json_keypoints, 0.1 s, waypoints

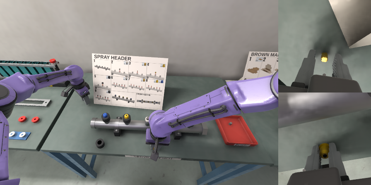R 367 -51 18, 0 0 -100, 0 -100 0, 18. L 613 375 23, 0 0 -100, -64 -76 0, 34. Base. Head 5 46. Camera 130 7 622, 69 5 -72, 8 -100 0
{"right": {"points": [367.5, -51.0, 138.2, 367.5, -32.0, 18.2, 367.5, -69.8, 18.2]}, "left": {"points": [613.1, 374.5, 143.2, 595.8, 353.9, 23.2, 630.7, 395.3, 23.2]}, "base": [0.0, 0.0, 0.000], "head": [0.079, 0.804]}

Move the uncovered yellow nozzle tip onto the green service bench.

{"right": {"points": [366.7, -51.0, 138.4, 367.6, -24.1, 18.4, 367.5, -77.9, 18.4]}, "left": {"points": [612.8, 374.3, 143.8, 606.7, 367.0, 23.8, 619.7, 382.3, 23.9]}}
